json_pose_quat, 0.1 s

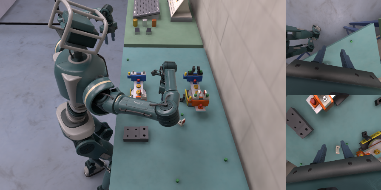R 382 -247 175, -1 1 -100, 82 57 0, 46. L 338 335 230, 1 -1 -100, 96 27 0, 47. Base. Camera -212 -964 1110, 38 60 -70, 85 -52 2
{"right": {"position": [0.382, -0.247, 0.175], "rotation": [0.007, -0.465, -0.885, -0.002], "gripper": 0.046}, "left": {"position": [0.338, 0.335, 0.230], "rotation": [0.005, 0.603, 0.797, -0.001], "gripper": 0.047}, "base": [0.000, 0.000, 0.000]}

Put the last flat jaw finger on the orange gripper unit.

{"right": {"position": [0.414, -0.293, 0.154], "rotation": [0.003, -0.537, -0.844, 0.002]}, "left": {"position": [0.337, 0.335, 0.230]}}
